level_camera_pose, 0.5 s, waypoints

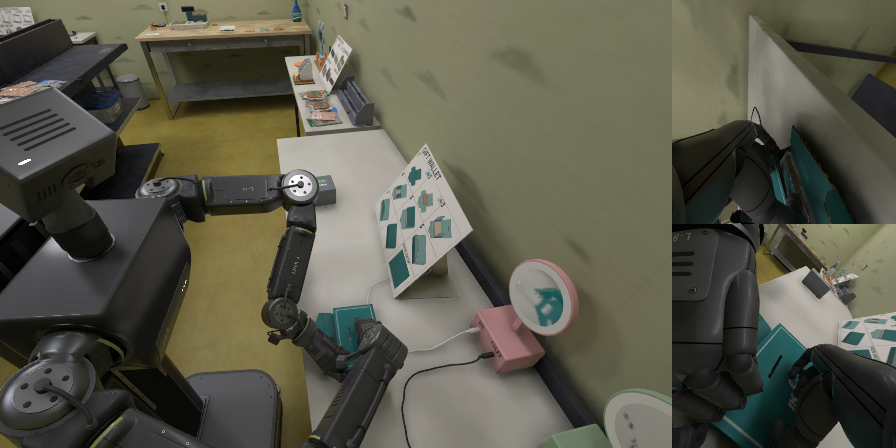R 61 735 372, 0 100 1, -13 -1 99, 31, tips 8 9 91, 13 70 91, 5 36 63, -8 34 55, -18 33 50. L 13 746 344, 60 73 31, -42 -4 91, 31, tips 12 -9 91, 13 -69 92, 5 -36 63, -8 -33 56, -18 -33 50. Base. Camera 759, 0 67 74, 100 0 0
R515684343500600501487499599031t500500500i500500500m500500500r500500500l500500500 L503686336560573531458496591031t500500500i500500500m500500500r500500500l500500500 B500500500

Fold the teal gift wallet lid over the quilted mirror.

R516684343500600502487498599033t510497502i500499500 L504686333560573531457497590031i500499500m499500500
